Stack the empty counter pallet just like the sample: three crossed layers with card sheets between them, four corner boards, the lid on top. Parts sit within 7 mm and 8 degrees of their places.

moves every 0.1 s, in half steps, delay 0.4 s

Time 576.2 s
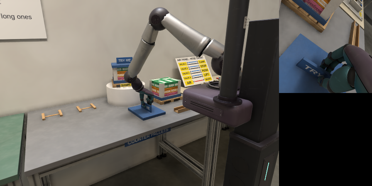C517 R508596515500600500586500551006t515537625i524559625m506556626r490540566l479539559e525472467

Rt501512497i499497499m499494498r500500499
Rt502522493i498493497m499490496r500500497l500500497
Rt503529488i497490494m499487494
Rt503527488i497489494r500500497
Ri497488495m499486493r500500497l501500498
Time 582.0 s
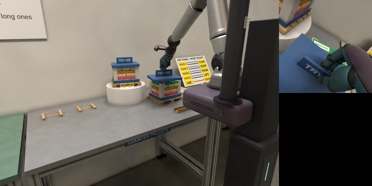C517 R543549553502600502467499594000t515539624i525554625m506553625r490543556l478542551e587439470

R502504570
R499508558
R500514543
R501520530
R500522517
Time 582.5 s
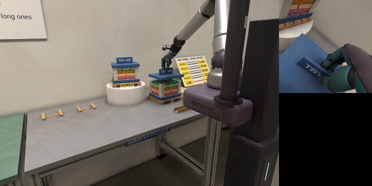C517 R548549570501600503447498585000t515539624i525554625m506553625r490543556l478542551e602448485

R500520506
R500514500
hold
hold
hold
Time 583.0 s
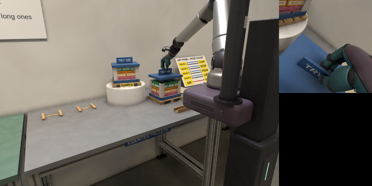C517 R548553578501600503447498585000t515539624i525554625m506553625r490543556l478542551e601452491

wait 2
R501498498500498500500
R499498497
hold
R499500497500500500500
hold
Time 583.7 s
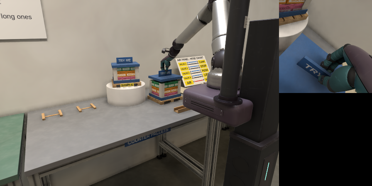C517 R548554578501600503447498585000t515539624i525554625m506553625r490543556l478542551e601453491

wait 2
R501502496
R502508494500498500500
R502514494
R501516496
hold
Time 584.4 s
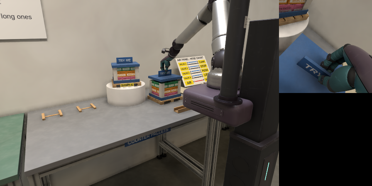C517 R547554578501600503447498585000t515539624i525554625m506553625r490543556l478542551e601453492

hold
hold
hold
R501502498
R501504498t501524490i496488495
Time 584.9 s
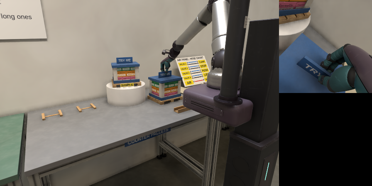C517 R547557577501600503446498584000t515539624i525554625m506553625r490543556l478542551e601454493

R501508498
R501508496
R501506496
R501506496
R501506498
R501506498
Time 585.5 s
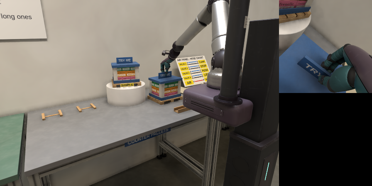C517 R548558577501600503446498584000t515539624i523555625m506553625r490543556l478542551e601454493

hold
hold
hold
R501496498
R501490498
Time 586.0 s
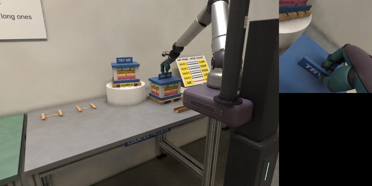C517 R548559577501600503446498584000t515538625i523554625m506553625r490543556l478542551e601455494

R501484498
R501480498
R501484498
hold
hold
hold
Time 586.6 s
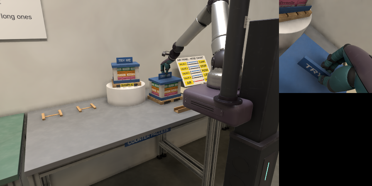C517 R548558577501600503446498584000t515538625i523554625m506553625r490543556l478542551e601454493

R499494502494496500500
R498492506487492499500
R496494509484492498500
R496498509486494497500
R498502506t500524490
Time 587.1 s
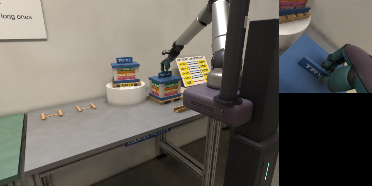C517 R547557577501600502446499584000t515538625i523554625m506553625r490543556l478542551e602454493

R499504502
R501506498
R501506498
R501506498
hold
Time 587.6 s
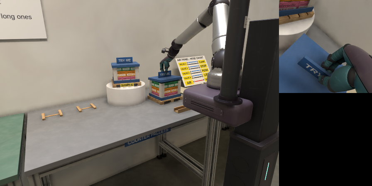C517 R547557579503600494442506582000t514538625i523554625m506553625r490543556l478542551e604458496

hold
hold
hold
R500498496500502500500
R500500494
